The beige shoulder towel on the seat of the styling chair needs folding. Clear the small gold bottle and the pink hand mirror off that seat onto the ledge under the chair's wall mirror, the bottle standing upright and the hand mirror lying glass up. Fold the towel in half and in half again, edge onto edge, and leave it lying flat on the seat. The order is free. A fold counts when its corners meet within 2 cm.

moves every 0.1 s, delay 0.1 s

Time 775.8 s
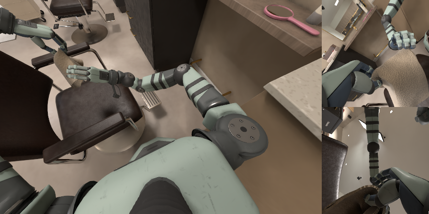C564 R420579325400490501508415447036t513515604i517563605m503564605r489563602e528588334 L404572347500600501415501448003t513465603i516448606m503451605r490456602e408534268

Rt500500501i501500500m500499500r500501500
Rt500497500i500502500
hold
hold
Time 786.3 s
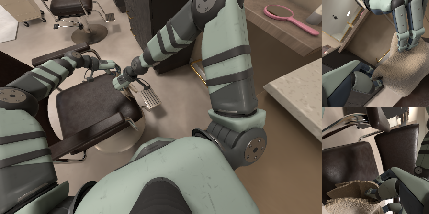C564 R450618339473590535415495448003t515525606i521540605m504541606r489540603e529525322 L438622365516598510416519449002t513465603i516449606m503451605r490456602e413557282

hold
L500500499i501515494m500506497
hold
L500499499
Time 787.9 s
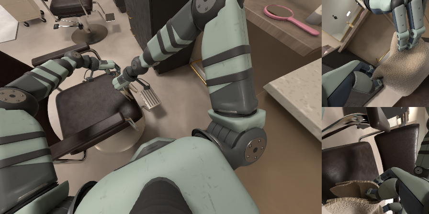C564 R450618339473590535415495448003t515525606i522540605m504541606r489540603e529525322 L438622365516598510416519449002t514465603i519449606m503451605r490456602e413557282

hold
R512504505e509504506 L512503504501500499500
R524508511500500499500e517506510 L524507509502500498500
R531511514 L531509512502500497500
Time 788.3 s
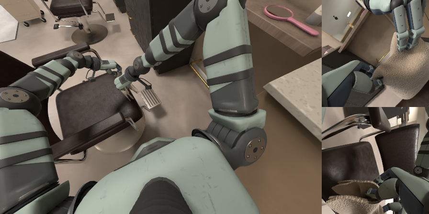C564 R455620341474590536415496448003t515525606i522540605m504541606r489540603e533526324 L443623367518598511416521450002t514465603i519449606m503451605r490456602e415559283

R529511512500500499500 L530509511502500496500
R524516510 L528510510502500496500
R519520508 L525512510502500497500
R511525506 L520518508502500497500
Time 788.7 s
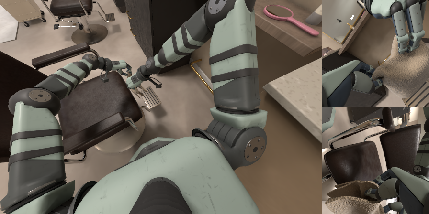C564 R466628346474590536415496448003t515525606i522540605m504541606r489540603e539530328 L456629373523596514417527451002t514465603i519449606m503451605r490456602e421566287

R503527502 L513523505
R499528500 L505526501501499499500
R497528499 L500527499501499499500
R494526498 L498527499501500499500
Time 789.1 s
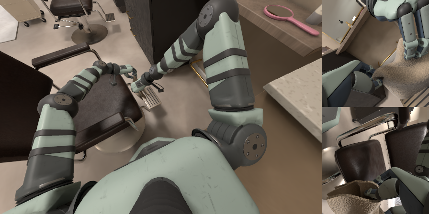C564 R465639347474590536414496448003t515525606i522540605m504541606r489540603e536539332 L458639374525596515418529450002t514465603i519449606m503451605r490456602e425577289

R491524496 L497527498e512531499
R485515493499500501500 L490520495500500501500
R479507490499500503500 L483512491499500502500
R476503489499500503500 L478504489499500503500
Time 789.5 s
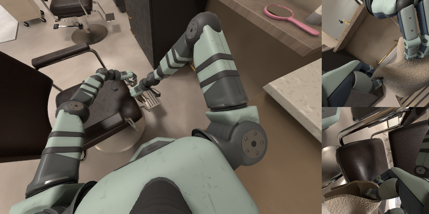C564 R459647344473590535415494448003t515525606i522540605m504541606r489540603e530546334 L454649373524596515418528450002t514465603i519449606m503451605r490456602e427585288

R475502490498500503500 L477501488499500503500
R475502490498500503500 L476499489498500503500
R476502490498500504500 L476500490498500503500
R476502491498500504500 L476500491498500503500
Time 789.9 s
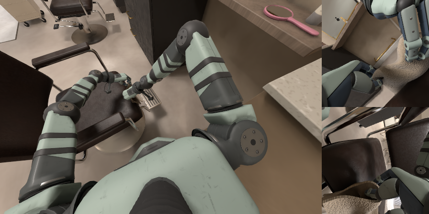C564 R448648340469589532415488449003t515525606i522540605m504541606r489540603e524551333 L444649369520597512417523450002t514465603i519449606m503451605r490456602e420582286

R475501492498500503500 L476499491498500503500
R474500493498500503500 L475499492498500503500
R475501493498500503500e491515499 L475499492498500503500
R476501493499500503500e490517499 L476500491498500503500
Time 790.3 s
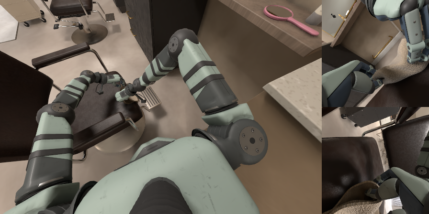C564 R437648337465589529416483449003t515525606i522540605m504542606r489540603e519556332 L433650365516598509416518449002t514465603i519449606m503451605r490456602e417582284

R477500493499500503500e488513497 L477499492499500503500
R478500492 L480499491499500503500
R480500492499500502500 L481499490
R481501491 L482499490499500502500
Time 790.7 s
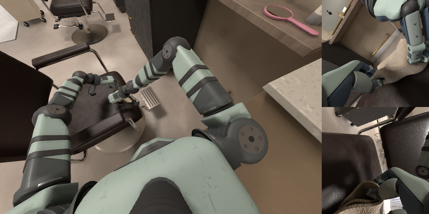C564 R428649334462588528416480450003t515525606i522540605m504542606r489540603e513560330 L423650362512599508415514449002t514465603i519450606m503451605r490456602e414582283

R482501491 L483499490499500502500
R482500491 L483499490499500502500i498514495
R484500491 L485499491499500502500
R490500494 L491500494
